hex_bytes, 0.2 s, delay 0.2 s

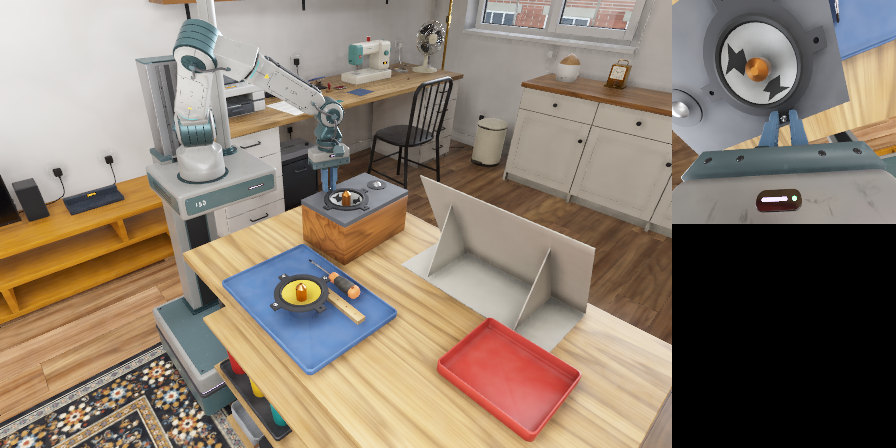R -21 561 1107, 0 100 0, -91 0 -41, 14. Base. Camera 718, 0 53 85, 100 0 0

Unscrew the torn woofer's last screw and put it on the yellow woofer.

8027FB8017FF808D55DEC800800800
